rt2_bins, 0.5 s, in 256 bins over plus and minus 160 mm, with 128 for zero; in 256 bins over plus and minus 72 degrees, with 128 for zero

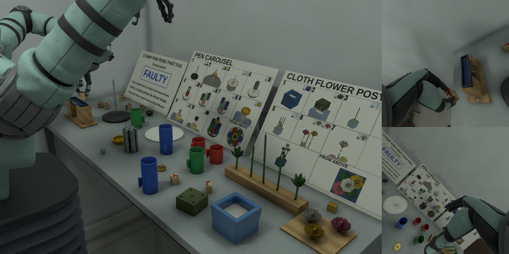R 452 -66 432, 0 0 -100, 100 0 0, 81, tips 13 -10 103, 18 89 104, 3 89 105. L 391 350 142, 0 -1 -100, 63 -77 0, 7, tips 13 -25 104, 13 -51 105, 5 -38 53. Base. Camera -44 -880 530, 56 73 -39, 79 -61 -1

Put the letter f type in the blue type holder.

0 128 128 128 128 128 128 0 128 128 128 128 128 128 128 128 128 131 140 131 128 128 62 255 128 128 128 128 128 128 128 128 128 128 128 128
